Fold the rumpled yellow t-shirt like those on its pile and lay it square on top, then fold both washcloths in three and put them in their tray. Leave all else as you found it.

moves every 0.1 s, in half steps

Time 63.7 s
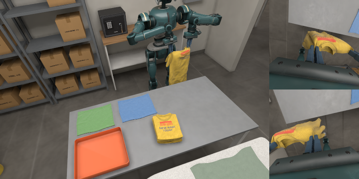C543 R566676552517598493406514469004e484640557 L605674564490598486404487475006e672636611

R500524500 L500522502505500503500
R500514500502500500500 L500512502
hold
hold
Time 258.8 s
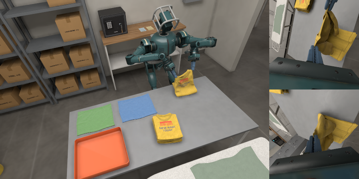C543 R570710505549575456476560576004e474687553 L607702516485575435476561575002e670684600

R492488446506502501500 L491476453504500501500
R494492448505500503500 L489478453504500501500
R495494450 L487480454504500501500
R495498452502500501500e519494494 L490486455504500501500
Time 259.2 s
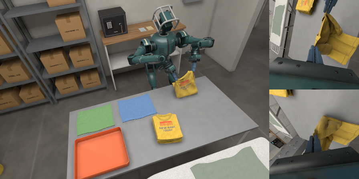C543 R569708493548578459475557578004e479686551 L604698506485577438476558578002e661681593

R495500454 L490490459504500501500
R499502459502500500500 L491494461502500501500
R500504463 L491496461
R501506467 L492496465500500502500
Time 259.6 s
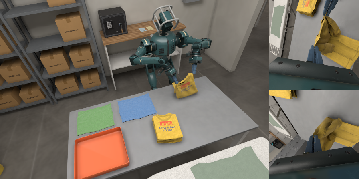C543 R569709484548578460475556579004e484686550 L602697497484578440475556579002e653679588

R500504471500502502500 L495496468
R498504474 L496498472
R499504478 L497500478502500500500
R499504488 L497500488
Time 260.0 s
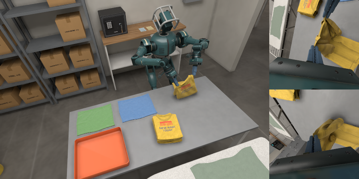C543 R569710479547579460475555579004e488686549 L601696491483579441475555580002e646679585

R499500496500500500500
hold
hold
hold
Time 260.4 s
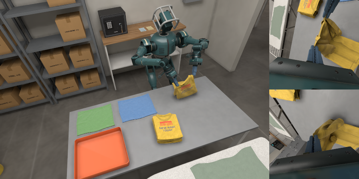C543 R569710479547579460475555579004e488686548 L601696491483579441475555580002e646679585

hold
hold
hold
hold
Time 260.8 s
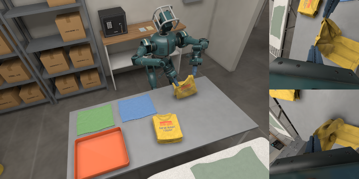C543 R569710479547579460475555579004e488686548 L601696491483579441475555580002e646679585

hold
hold
hold
R499494502502500500500 L502502501
R497486507 L506504501
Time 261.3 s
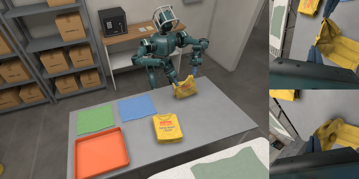C543 R569710479547579461475555580004e488686549 L601696491483579441475555580002e646679585

R498480511 L511506502
R497476513 L513508503500498500500
R500476516502498501500 L517506504
R503476520 L519504504
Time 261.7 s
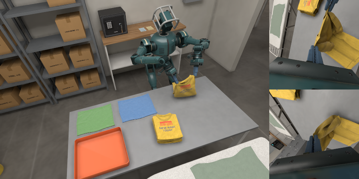C543 R568705482547579461475555580004e487684549 L604698492484579441474555580002e649680586

R508480519 L519504504
R510484518 L519504504
R514488517 L517502502502500500500
R516488517 L515502503
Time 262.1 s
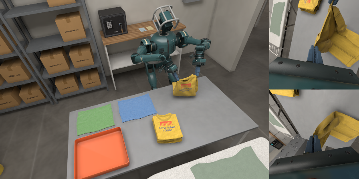C543 R570701486547579462474554580004e487682549 L608698493484579441474554580002e651680587

R516492517 L513502503
R513494513 L513502503
R508498506
hold
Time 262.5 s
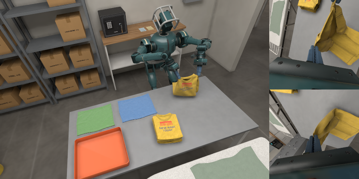C543 R573699489547579462474554580004e488681549 L611699493484579441474554580002e653681588

R500500500
hold
hold
hold
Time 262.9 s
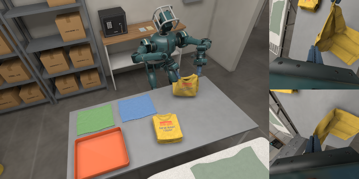C543 R573699489547579462474554580004e488681549 L611699493484579441474554580002e653681588

hold
hold
hold
hold
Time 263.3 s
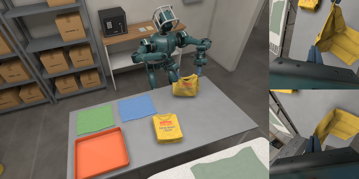C543 R573699489547579462474554580004e488681549 L611699493484579441474554580002e653681588

hold
hold
hold
hold
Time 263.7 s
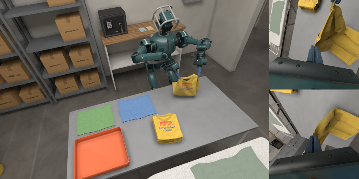C543 R573699489547579462474554580004e488681549 L611699493484579441474554580002e653681588

hold
hold
hold
hold
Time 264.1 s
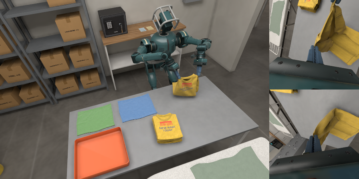C543 R573699489547579462474554580004e488681549 L611699493484579441474554580002e653681588

hold
hold
hold
hold
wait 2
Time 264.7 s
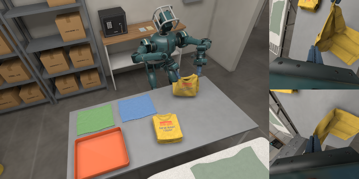C543 R573699489547579462474554580004e488681549 L611699493484579441474554580002e653681588

hold
hold
hold
hold
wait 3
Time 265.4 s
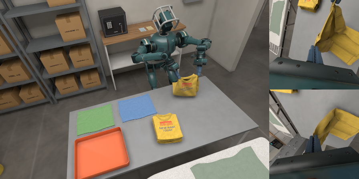C543 R573699489547579462474554580004e488681549 L611699493484579441474554580002e653681588

hold
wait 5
R504502499 L500498502
R507504496 L499496506
R508506492 L500490510
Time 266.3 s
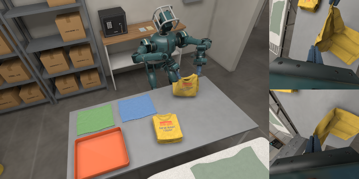C543 R574700488547579462474554580004e489681549 L610698494484579441474554580002e653681588

R508506490500500498500 L502488510
R510506489 L500486510
R512506489 L501486512
R514506491498500500500 L501488512
